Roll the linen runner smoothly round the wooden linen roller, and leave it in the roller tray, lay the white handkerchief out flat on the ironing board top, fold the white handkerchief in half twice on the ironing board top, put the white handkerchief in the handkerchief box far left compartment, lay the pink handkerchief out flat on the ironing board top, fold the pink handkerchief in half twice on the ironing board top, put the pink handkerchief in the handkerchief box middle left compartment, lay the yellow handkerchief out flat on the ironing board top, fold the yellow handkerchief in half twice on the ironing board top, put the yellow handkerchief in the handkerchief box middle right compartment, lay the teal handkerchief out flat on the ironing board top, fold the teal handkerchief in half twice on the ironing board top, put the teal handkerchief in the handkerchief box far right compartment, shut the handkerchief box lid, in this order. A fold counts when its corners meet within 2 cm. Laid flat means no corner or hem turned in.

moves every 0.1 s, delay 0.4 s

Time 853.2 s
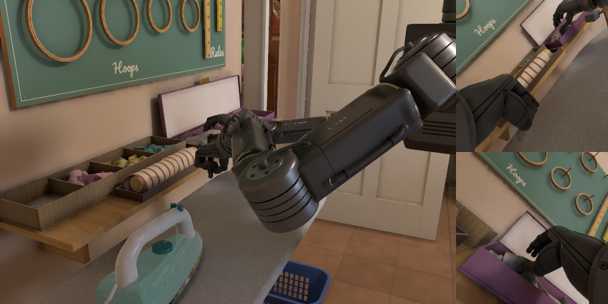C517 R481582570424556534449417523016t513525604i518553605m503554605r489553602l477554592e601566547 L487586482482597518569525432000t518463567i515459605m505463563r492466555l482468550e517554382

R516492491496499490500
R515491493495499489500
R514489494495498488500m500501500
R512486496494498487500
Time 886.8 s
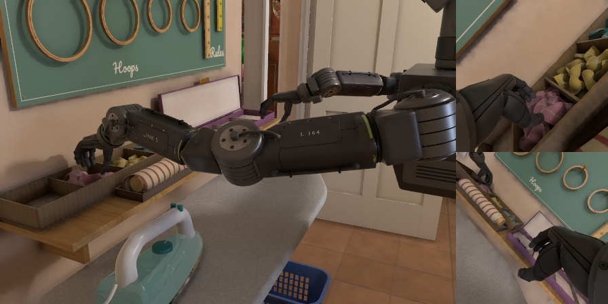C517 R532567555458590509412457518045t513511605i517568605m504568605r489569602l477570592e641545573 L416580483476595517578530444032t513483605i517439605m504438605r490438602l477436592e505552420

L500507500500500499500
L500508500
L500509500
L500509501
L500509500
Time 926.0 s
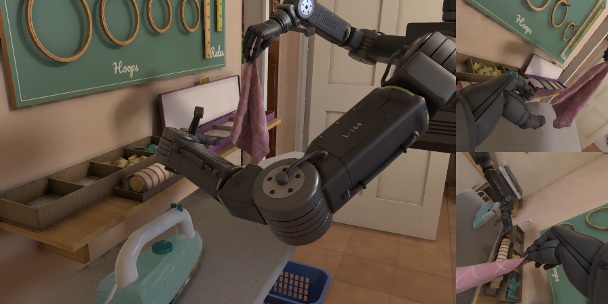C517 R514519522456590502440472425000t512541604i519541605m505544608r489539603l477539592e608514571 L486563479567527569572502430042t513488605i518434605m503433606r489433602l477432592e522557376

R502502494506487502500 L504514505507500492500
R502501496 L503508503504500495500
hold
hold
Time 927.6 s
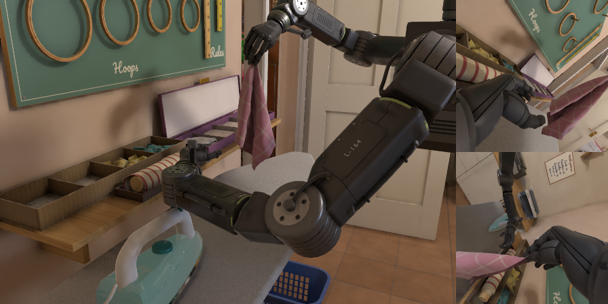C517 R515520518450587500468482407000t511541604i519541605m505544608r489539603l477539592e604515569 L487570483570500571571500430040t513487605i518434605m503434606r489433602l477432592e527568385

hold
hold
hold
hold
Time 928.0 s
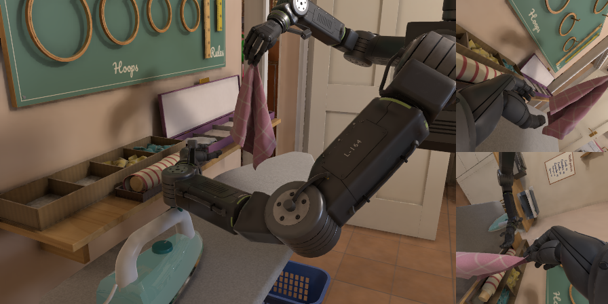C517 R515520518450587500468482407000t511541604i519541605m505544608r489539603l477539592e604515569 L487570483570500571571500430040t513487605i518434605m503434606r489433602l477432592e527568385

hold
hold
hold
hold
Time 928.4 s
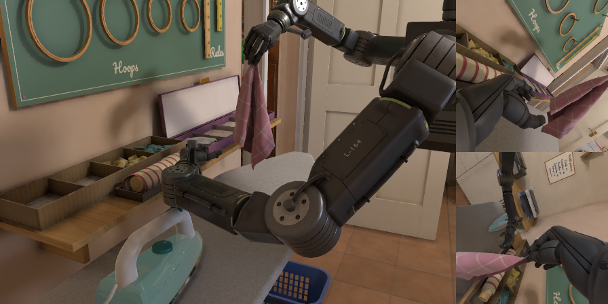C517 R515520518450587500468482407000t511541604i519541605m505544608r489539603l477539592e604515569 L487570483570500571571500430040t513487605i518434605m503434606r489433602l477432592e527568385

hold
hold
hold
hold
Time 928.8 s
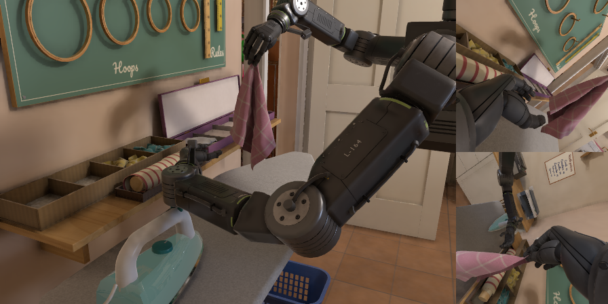C517 R515520518450587500468482407000t511541604i519541605m505544608r489539603l477539592e604515569 L487570483570500571571500430040t513487605i518434605m503434606r489433602l477432592e527568385

hold
hold
hold
hold
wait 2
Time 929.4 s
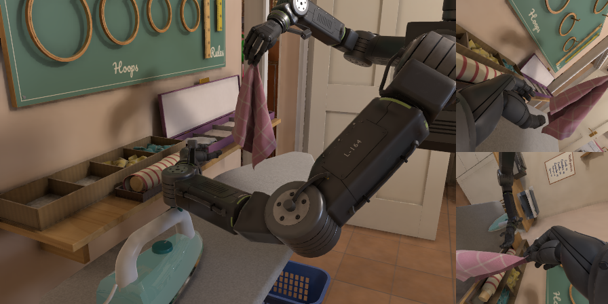C517 R515520518450587500468482407000t511541604i519541605m505544608r489539603l477539592e604515569 L487570483570500571571500430040t513487605i518434605m503434606r489433602l477432592e527568385

hold
hold
hold
hold
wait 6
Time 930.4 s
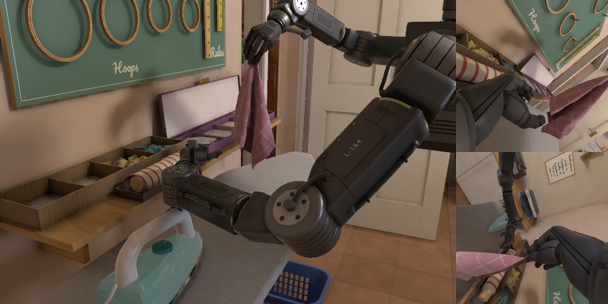C517 R515520518450587500468482407000t511541604i519541605m505544608r489539603l477539592e604515569 L487570483570500571571500430040t513487605i518434605m503434606r489433602l477432592e527568385

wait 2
R500505499505502498500
R500509499511505495500
R499513498516507493500
R499514499518508492500
R499515499518509491500e486480492
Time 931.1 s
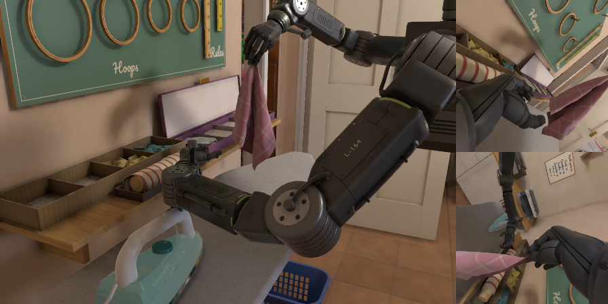C517 R515520518450587500468482407000t511541604i519541605m505544608r489539603l477539592e604515569 L487570483570500571571500430040t513487605i518434605m503434606r489433602l477432592e527568385

R500515500518509491500e487475491
R500516499519509491500e487470490
R500515499519509491500e486467488
R501516499519509491500e486466486
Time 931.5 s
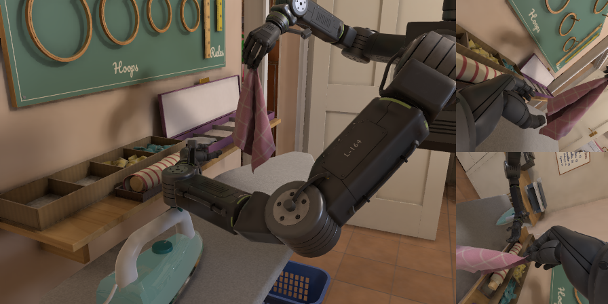C517 R515523518456589514462496408000t511541604i519541605m505544608r490539603l477539592e601511568 L487570483570500571571500430040t513487605i518434605m503434606r489433602l477432592e527568385

R501516500518509491500e485467484
R500517501518509491500e484467481
R500516500517508491500e483469479
R500512500513506494500e487477483
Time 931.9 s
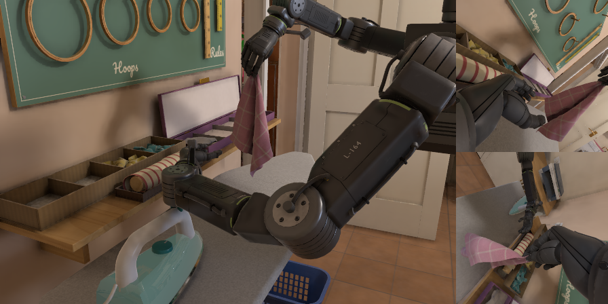C517 R515528519467588535454517413000t511541604i520541605m505544608r490539603l477539592e597503565 L487570483571500571571500429040t513487605i518434605m503434606r489433602l477432592e527568385

hold
hold
hold
R502501500501500500500
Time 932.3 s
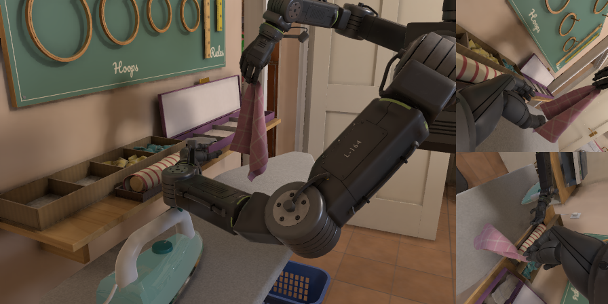C517 R515533520480582554449538423000t511541604i520541605m505544608r490539603l477539592e592493560 L487570483570500571571500429040t513487605i518434605m503434606r489433602l477432592e527568385

hold
hold
R501500500
hold
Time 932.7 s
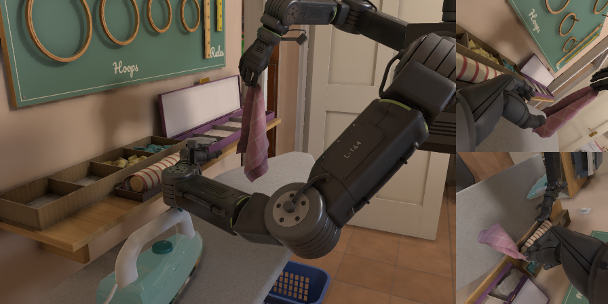C517 R515534520484579559448544427000t511541604i520541605m505544608r490539603l477539592e590490558 L487570483571500571571500429040t513487605i518434605m503434606r489433602l477432592e527568385

hold
hold
hold
hold
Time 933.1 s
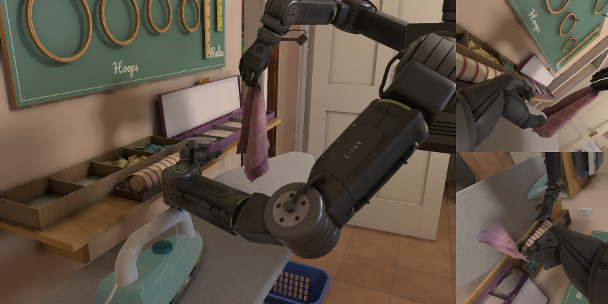C517 R515534520484578560448545427000t511541604i520541605m505544608r489539603l477539592e590490557 L487570483570500571571500430040t513487605i518434605m503434606r489433602l477432592e527568385

hold
hold
hold
hold
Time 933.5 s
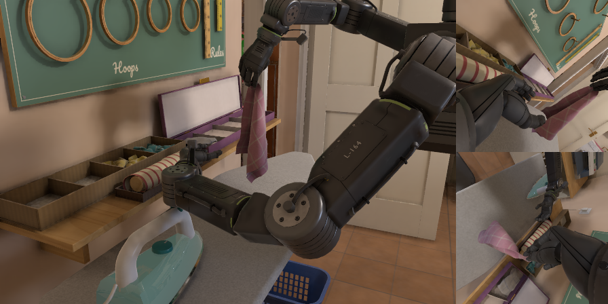C517 R515534520484578560448545427000t511541604i520541605m505544608r490539603l477539592e590490557 L487570483570500571571500430040t513487605i518434605m503434606r489433602l477432592e527568385

hold
hold
hold
hold
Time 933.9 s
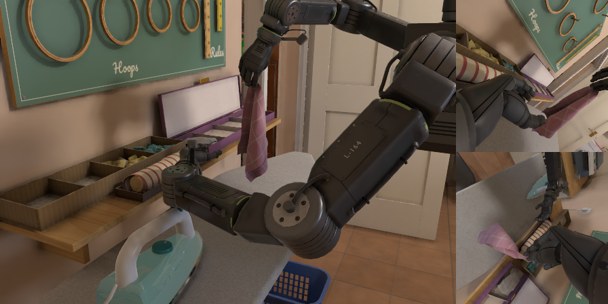C517 R515534520484578560448545427000t511541604i520541605m505544608r490539603l477539592e590490557 L487570483570500571571500429040t513487605i518434605m503434606r489433602l477432592e527568385

hold
hold
R502501499504501503500e501492497
R503502498508502507500e503483494
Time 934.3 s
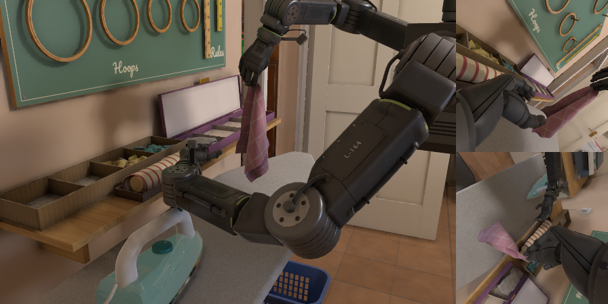C517 R515534520484578560448545427000t511541604i520541605m505544608r490539603l477539592e590490557 L487570483570500571571500429040t513487605i518434605m503434606r489433602l477432592e527568385

R504502497512503510500e504475490
R504502496514503511500e503472488
R504502497514503512500e501476487
R504503497514503512500e499481488
R504504498514503512500e497482486
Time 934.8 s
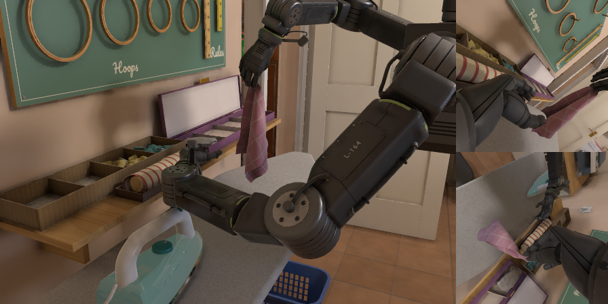C517 R515534520481574565444546431000t511541604i520541605m505544608r490539603l477539592e591486556 L487570483571500571571500429040t513487605i518434605m503434606r489433602l477432592e527568385

R504504497514503512500e496479482
R504504498514503512500e495476478
R503503498513503511500e494476476
R502502499510502508500e495482481
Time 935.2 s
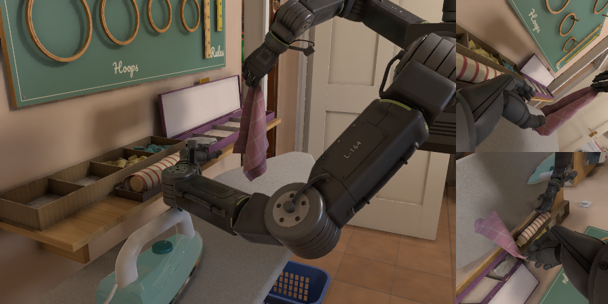C517 R516534520476562575437549439000t511541604i520541605m505545608r490539603l477539592e591481553 L487570483571500571571500429040t513487605i518434605m503434606r489433602l477432592e527568385

R502501500506502505500
L501501500
hold
hold
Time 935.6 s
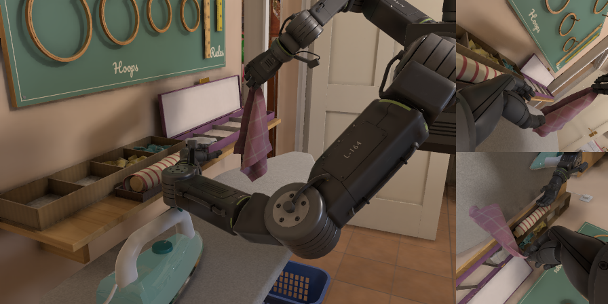C517 R516535520472547583429548448000t511541604i520541605m505545608r490539603l477539592e590474548 L487570483571500571571500429040t513487605i518434605m503434606r489433602l477432592e527568385

hold
hold
hold
hold
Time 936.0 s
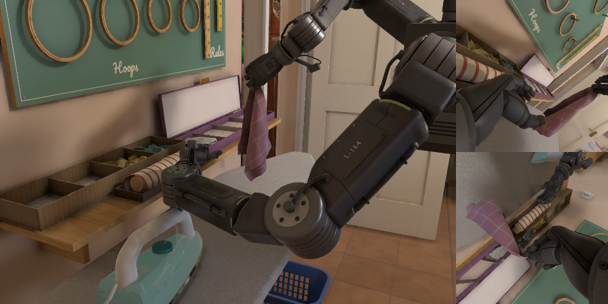C517 R516535520471544585427548451000t511541604i520541605m505545608r489539603l477539592e589471545 L487570483571500571571500429040t513487605i518434605m503434606r489433602l477432592e527568385

hold
hold
hold
hold
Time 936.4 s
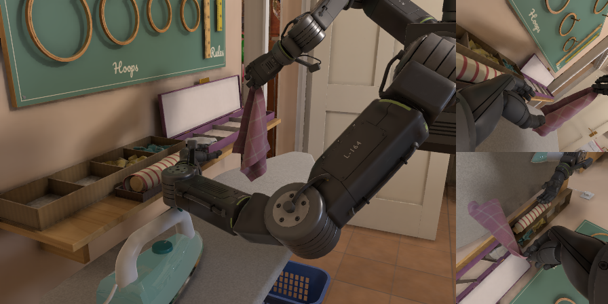C517 R516535520471543585427548451000t511541604i520541605m505545608r490539603l477539592e589471544 L487571483570500571571500430040t513487605i518434605m503434606r489433602l477432592e527568385

hold
hold
hold
hold
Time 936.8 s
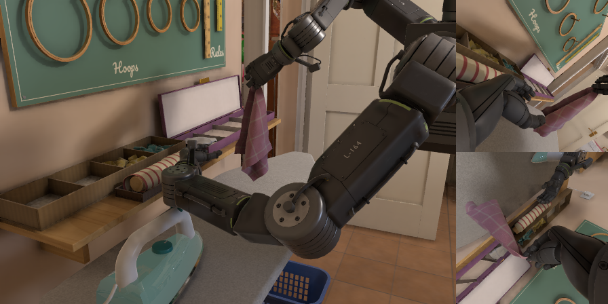C517 R516535520471543585427548451000t511541604i520541605m505545608r490539603l477539592e589471544 L487571483570500571571500430040t513487605i518434605m503434606r489433602l477432592e527568385

hold
hold
hold
hold
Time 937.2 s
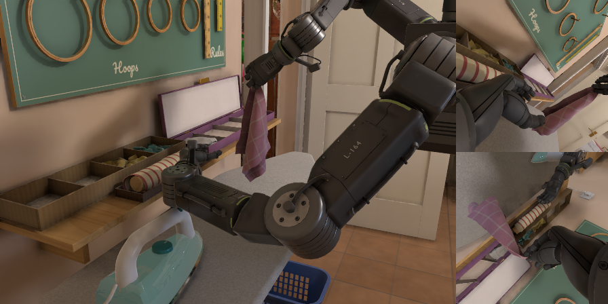C517 R516535520471543585427548451000t511541604i520541605m505545608r490539603l477539592e589471544 L487571483570500571571500430040t513487605i518434605m503434606r489433602l477432592e527568385

hold
hold
hold
hold
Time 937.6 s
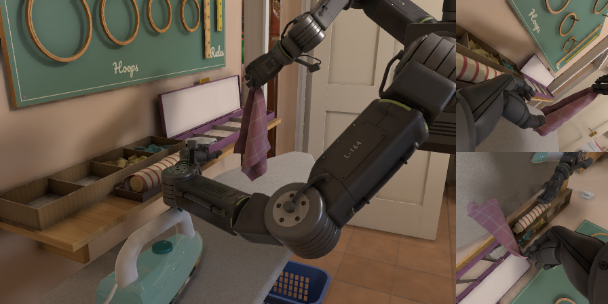C517 R516535520471543585427548451000t511541604i520541605m505545608r490539603l477539592e589471544 L487571483570500571571500430040t513487605i518434605m503434606r489433602l477432592e527568385

hold
hold
hold
hold
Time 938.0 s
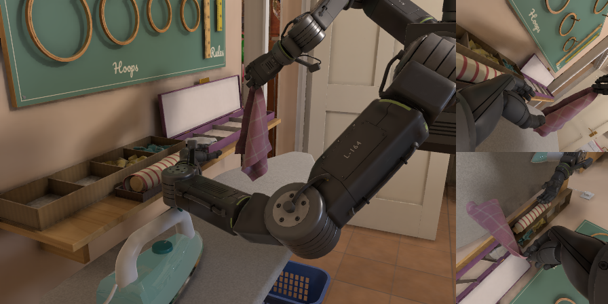C517 R516535520471543585427548451000t511541604i520541605m505545608r490539603l477539592e589471544 L487571483570500571571500430040t513487605i518434605m503434606r489433602l477432592e527568385

hold
hold
hold
hold
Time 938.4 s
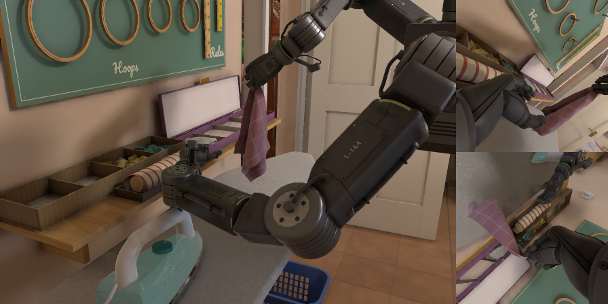C517 R516535520471543585427548451000t511541604i520541605m505545608r490539603l477539592e589471544 L487570483570500571571500430040t513487605i518434605m503434606r489433602l477432592e527568385

hold
hold
hold
hold
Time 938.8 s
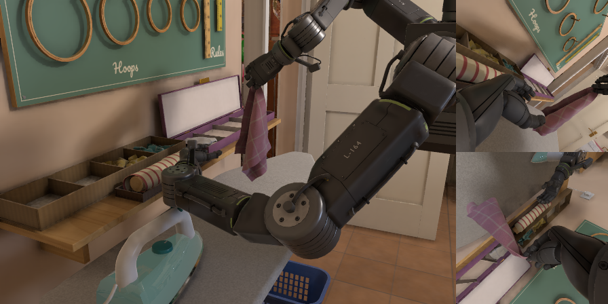C517 R516535520471543585427548451000t511541604i520541605m505545608r489539603l477539592e589471544 L487571483570500571571500430040t513487605i518434605m503434606r489433602l477432592e527568385

hold
hold
hold
hold
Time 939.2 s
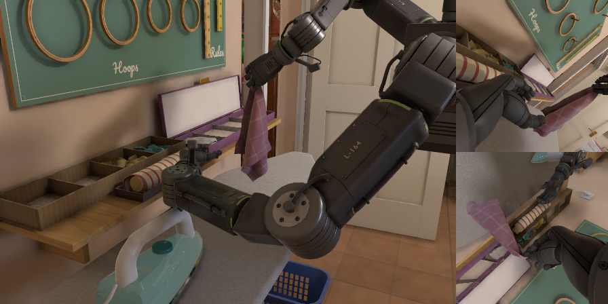C517 R516535520471543585427548451000t511541604i520541605m505545608r489539603l477539592e589471544 L487571483570500571571500430040t513487605i518434605m503434606r489433602l477432592e527568385

hold
hold
hold
hold
hold
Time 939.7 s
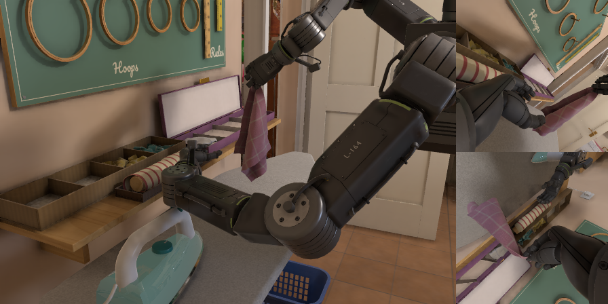C517 R516535520471543585427548451000t511541604i520541605m505545608r490539603l477539592e589471544 L487571483570500571571500430040t513487605i518434605m503434606r489433602l477432592e527568385

L506503511498497502500t500499500i500501500m500501500r500502500l500501500
L510505522496495503500t500498500i500502500m500502500l500502500
L513507531494493505500t500494499i500503500m500502499r500502500e498500505
L514508534493492505500t500498500i500502500m500502500r500502500e496498506
L513509533493492506500t500494499i500503499m500503499l500501500e495497506
L512508532493492506500t500501500i500499500m500499500r500502500l500502500
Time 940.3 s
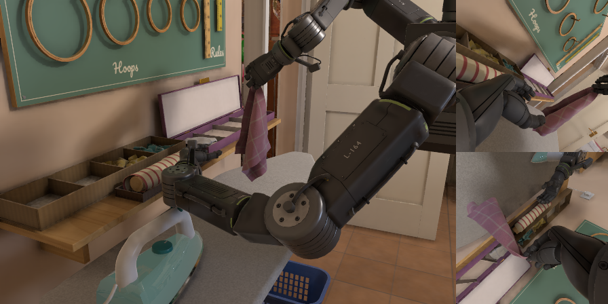C517 R516535520471543585427548451000t511541604i520541605m505545608r490539603l477539592e589471544 L487571483570500571571500430040t513487605i518435605m503434606r489434602l477432592e527568385

L512507531493492506500i500500501m500501500
L512506530493491506500t500501501i500501501r500502500l500502500
L512506529493491506500t500495500i500503500
L512506527493491506500t500499500m500502500l500501500
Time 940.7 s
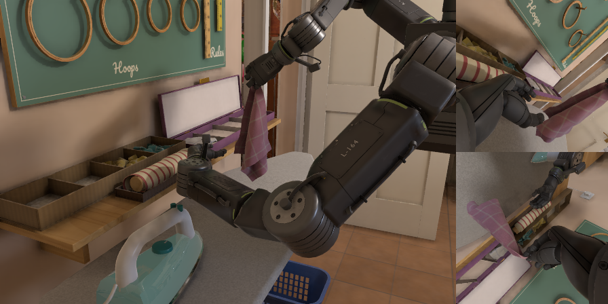C517 R516535520471543585427548451000t511541604i520541605m505545608r490539603l477539592e589471544 L491573493565508576576499435033t513483604i518437605m503437605r489436602l477434592e527568387

L511505522494492505500r500501500l500501500
L513502521495494504500e468459508
L512502517496496504500e459438513
L509503513497497503500e461435517
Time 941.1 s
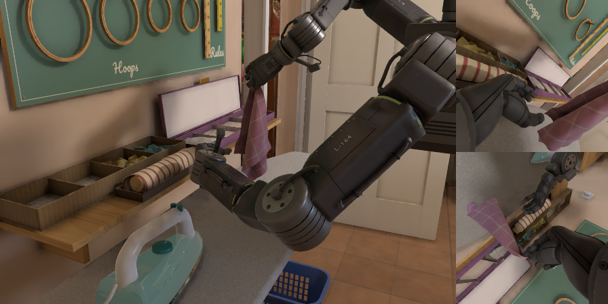C517 R516535520471543585427548451000t511541604i520541605m505545608r489539603l477539592e589471544 L494576503557518580582499442032t513482605i518439606m503438605r489438602l477436592e524566389

L506506510498497502500r500501500e471449519
L505509511t500497500i500501500l500501500
L507508515t500492499i500504500m500502500
L509507517t500498500i500501500m500501500
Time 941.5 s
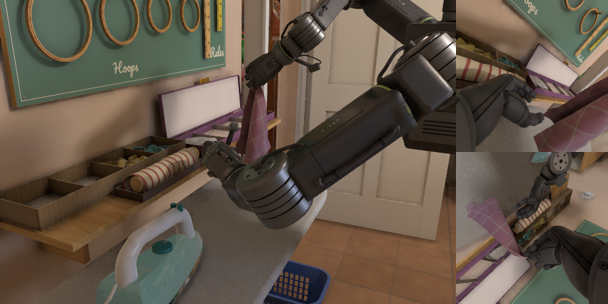C517 R516535520471543585427548451000t511541604i520541605m505545608r490539603l477539592e589471544 L497577511550525583586500448030t513482604i518440605m503439605r489439602l477437592e515555392

L510506517t500501500
L510506515
L509505514r500501500l500501500
R501501499 L508504513
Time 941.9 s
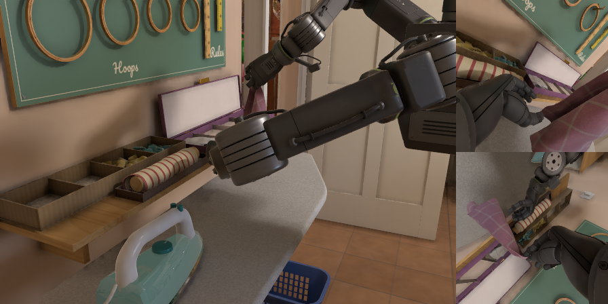C517 R516535520471543585427548451000t511541604i520541605m505545608r490539603l477539592e589471544 L499578514547527584587500451027t513480604i518441605m503440605r489440602l477438592e508543397

L507503512
L506503510
hold
hold
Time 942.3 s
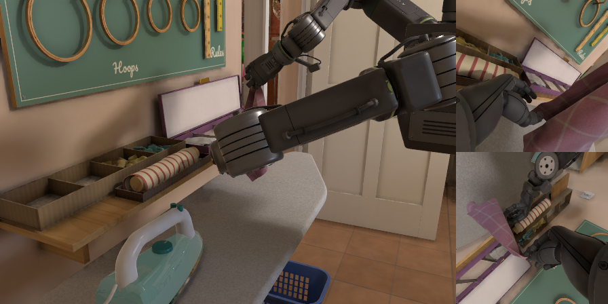C517 R516535520471543585427548451000t511541604i520541605m505545608r490539603l477539592e589471544 L502580519547527584587500451027t513480604i518441605m503441605r489440602l477438592e507542403

hold
hold
L502500500t500498500i500503500m500503500r500504500l500503500
Lt500496500i500505500m500505500r500505500l500505500
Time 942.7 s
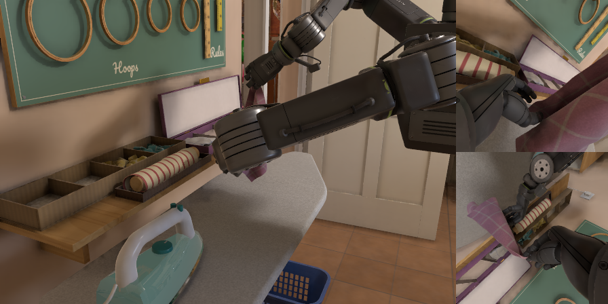C517 R516535520471543585427548451000t511541604i520541605m505545608r490539603l477539592e589471544 L503581523547527584587500451027t513481604i518441605m503440605r489441602l477439592e507542407

L503501500i500505500r500505500l500505500
L503501499t500496500i500505500m500505500r500506500l500505500
L504501499t500496500i500505500m500505500r500505500l500505500
Li500505500m500505500r500506500l500506500
Lt500497500i500505500m500505500r500506500l500506500
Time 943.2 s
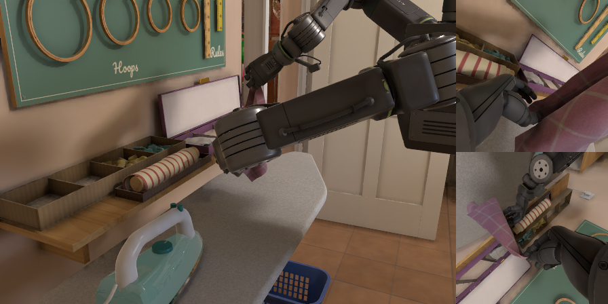C517 R516535520471543585427548451000t511541604i520541605m505545608r490539603l477539592e589471544 L504581523547527584587500451023t513479604i518443605m504443605r489444602l477441592e507542407

L502501500t500496500i500505500m500505500r500506500l500506500
Li500505500m500505500r500506500l500506500
Lt500496500i500506500m500505500
Lt500496500m500505500l501503500
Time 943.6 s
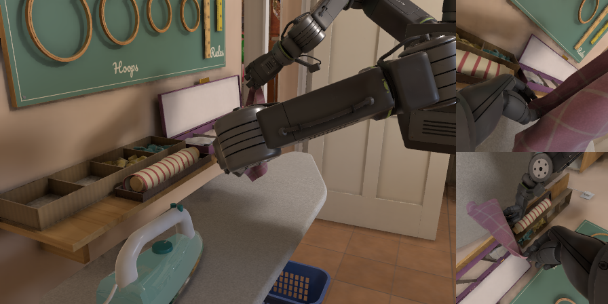C517 R516535520471543585427548451000t511541604i520541605m505545608r490539603l477539592e589471544 L504581523547527584587500451013t513474604i518449605m504449605r489450602l476448592e507542407

Lt500496500i500504499m500504500l501502500
Lt500496500i500505498m500505500r500504500l500505500
Lt500495500m500505500
Lt500494500
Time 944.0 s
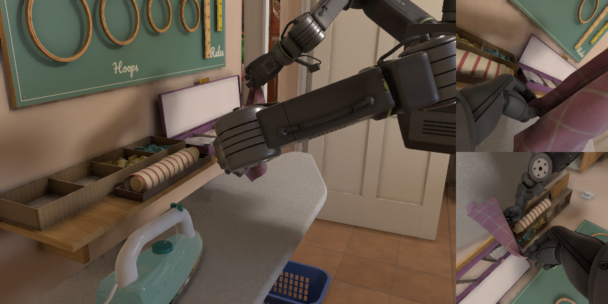C517 R516535520471543585427548451000t511541604i520541605m505545608r490539603l477539592e589471544 L504581523547527584587500451003t513471604i518455606m504455605r489457603l476455592e507542407

Lt500493500
Lt500491497i499503499m500503498
Lt501482493i498508497m501506497
Lt503473488i498514494m501508495
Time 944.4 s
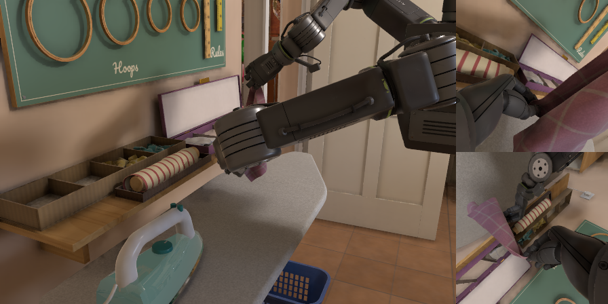C517 R516535520471543585427548451000t511541604i520541605m505545608r490539603l477539592e589471544 L504581523547527584587500451000t513469605i518458605m503460606r489460603l476459592e507542407

Lt503472487i498515493
Lt503473488
hold
hold
